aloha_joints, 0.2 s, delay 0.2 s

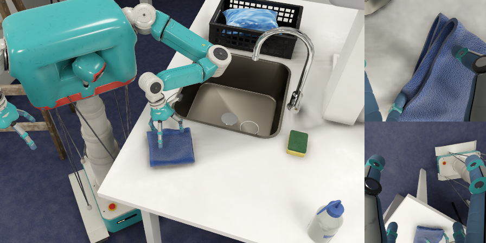R joints 87 73 -53 117 112 -105 -58, 369 -261 1163, -1 0 -100, -59 81 0, 126, tips 0 -73 123, 72 0 123, 0 72 123, -72 0 123. L joints 52 51 -59 133 -124 106 135, 360 219 928, 24 15 -96, 59 76 27, 89, tips 0 53 123, 96 0 108, 0 -49 123, -96 0 108. Torso joints 482. Camera 1139 -107 1923, -60 29 -75, 45 90 0
[0.909, 0.882, -1.026, 2.321, -2.164, 1.856, 2.355, 0.70, 0.000, 0.053, 0.123, 0.096, 0.000, 0.108, 0.000, -0.049, 0.123, -0.096, 0.000, 0.108, 1.520, 1.265, -0.933, 2.044, 1.962, -1.830, -1.006, 1.00, 0.000, -0.073, 0.123, 0.072, 0.000, 0.123, 0.000, 0.072, 0.123, -0.072, 0.000, 0.123, 0.482]

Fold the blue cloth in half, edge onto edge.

[0.858, 0.939, -0.951, 2.277, -2.058, 1.732, 2.251, 0.68, 0.000, 0.049, 0.123, 0.096, 0.000, 0.109, 0.000, -0.051, 0.123, -0.096, 0.000, 0.108, 1.519, 1.266, -0.932, 2.044, 1.962, -1.829, -1.007, 1.00, 0.000, -0.073, 0.123, 0.072, 0.000, 0.123, 0.000, 0.072, 0.123, -0.072, 0.000, 0.123, 0.482]
